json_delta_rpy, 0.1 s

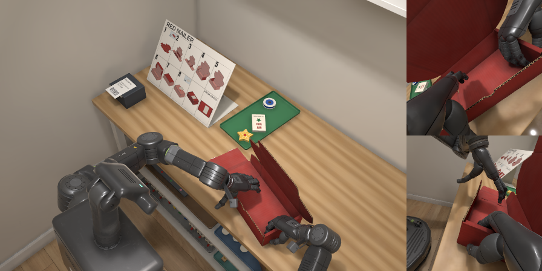R 490 -212 824, -31 18 -93, 25 96 11, 6, tips 15 37 124, 21 58 125, 4 58 125, -13 59 122, -28 77 109. L 495 -43 854, -7 1 -100, -97 24 7, 96, tips 15 35 107, 21 -129 108, 4 -129 109, -12 -130 105, -30 -123 86. Base. Camera -24 -469 2045, 41 48 -78, 75 -66 -1

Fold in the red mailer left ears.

{"right": {"grip": 0.00, "thumb": {"thumb_x": 0.4, "thumb_y": 2.5, "thumb_z": -1.3}, "index": {"index_x": 0.0, "index_y": -1.6, "index_z": -1.0}}, "left": {"position": {"x": 3.5, "y": 8.1, "z": 0.8}, "rotation": {"roll": -2.4, "pitch": -0.1, "yaw": 0.6}}}
